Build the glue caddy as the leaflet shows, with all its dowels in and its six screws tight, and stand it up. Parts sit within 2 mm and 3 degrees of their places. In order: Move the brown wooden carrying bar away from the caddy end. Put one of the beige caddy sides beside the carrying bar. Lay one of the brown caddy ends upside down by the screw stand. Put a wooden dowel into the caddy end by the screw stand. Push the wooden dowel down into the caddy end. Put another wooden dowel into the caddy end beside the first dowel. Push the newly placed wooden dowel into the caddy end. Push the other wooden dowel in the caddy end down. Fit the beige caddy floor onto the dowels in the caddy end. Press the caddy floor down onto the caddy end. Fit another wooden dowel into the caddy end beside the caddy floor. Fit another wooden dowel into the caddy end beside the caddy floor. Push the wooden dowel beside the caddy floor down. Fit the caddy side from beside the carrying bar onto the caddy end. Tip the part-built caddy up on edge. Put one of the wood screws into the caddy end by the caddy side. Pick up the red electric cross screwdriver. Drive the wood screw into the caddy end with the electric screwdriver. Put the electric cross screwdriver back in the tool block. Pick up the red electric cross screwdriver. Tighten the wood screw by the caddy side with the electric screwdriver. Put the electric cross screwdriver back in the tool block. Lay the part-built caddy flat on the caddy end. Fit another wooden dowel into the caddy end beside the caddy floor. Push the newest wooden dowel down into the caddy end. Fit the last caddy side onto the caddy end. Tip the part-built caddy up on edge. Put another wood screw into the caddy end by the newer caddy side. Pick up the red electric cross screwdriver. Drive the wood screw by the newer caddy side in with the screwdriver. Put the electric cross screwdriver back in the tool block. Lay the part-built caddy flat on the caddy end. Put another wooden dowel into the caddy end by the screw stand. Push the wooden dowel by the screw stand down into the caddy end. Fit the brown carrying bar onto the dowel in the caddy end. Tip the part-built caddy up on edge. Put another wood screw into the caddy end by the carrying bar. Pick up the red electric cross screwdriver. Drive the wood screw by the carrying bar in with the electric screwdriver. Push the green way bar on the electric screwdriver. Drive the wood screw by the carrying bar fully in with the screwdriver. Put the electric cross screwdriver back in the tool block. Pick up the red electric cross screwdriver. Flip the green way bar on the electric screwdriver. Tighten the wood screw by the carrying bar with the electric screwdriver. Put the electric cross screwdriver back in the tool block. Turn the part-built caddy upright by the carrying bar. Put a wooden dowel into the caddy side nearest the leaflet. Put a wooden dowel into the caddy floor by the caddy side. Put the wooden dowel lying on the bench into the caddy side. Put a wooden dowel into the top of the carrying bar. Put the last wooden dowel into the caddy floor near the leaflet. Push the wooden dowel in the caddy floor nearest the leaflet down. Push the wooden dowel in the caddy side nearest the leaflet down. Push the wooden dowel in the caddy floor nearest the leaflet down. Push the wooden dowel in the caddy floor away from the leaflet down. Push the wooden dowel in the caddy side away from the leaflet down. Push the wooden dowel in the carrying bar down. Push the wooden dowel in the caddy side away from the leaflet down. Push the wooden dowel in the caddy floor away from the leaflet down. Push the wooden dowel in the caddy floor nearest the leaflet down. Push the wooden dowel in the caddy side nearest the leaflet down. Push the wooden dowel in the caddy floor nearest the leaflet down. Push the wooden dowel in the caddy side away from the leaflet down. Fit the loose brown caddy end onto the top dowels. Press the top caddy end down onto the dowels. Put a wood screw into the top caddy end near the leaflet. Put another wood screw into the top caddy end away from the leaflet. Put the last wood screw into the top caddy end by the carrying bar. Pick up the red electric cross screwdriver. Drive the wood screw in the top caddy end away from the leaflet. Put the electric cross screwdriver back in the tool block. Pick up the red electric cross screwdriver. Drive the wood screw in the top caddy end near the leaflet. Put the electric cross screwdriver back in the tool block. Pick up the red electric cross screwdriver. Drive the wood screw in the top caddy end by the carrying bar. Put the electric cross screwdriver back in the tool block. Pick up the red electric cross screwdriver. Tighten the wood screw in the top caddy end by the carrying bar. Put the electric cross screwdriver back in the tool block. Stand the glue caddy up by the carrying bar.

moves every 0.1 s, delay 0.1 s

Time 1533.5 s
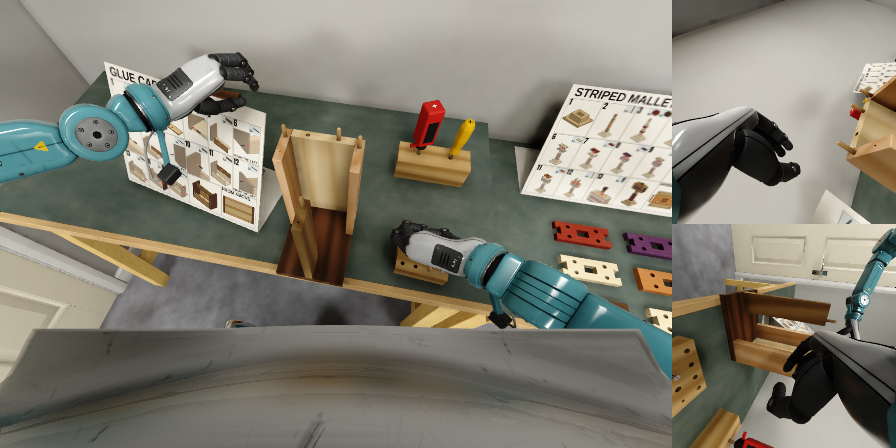C562 R537618308507561579401496512010t517529607i518565607m507544574e616581227 L460581355542565563438571467021t515471624i521435626m504435626e374547271 E500562

R519521498492509501500e497502489 L503499510
R519521498492509501500 L502498510
R519521498492509500500 L502499508
R518522498492509500500 L501500506
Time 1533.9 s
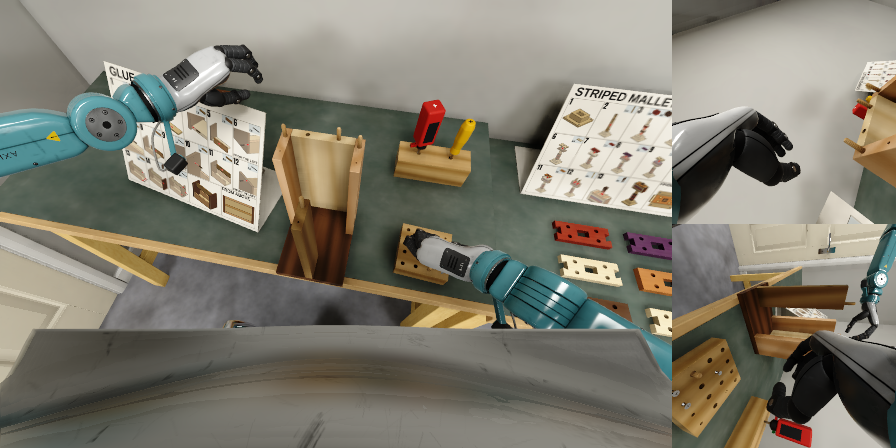C562 R546628307517571569404497526010t517529607i518565607m507544574e615582222 L461581359542565563438571467021t515471624i521435626m504435626e376548274 E500562

R513524498494506500500 L500499504
R508525498496504500500 L500499503
R503523498 L501499502
R500520498
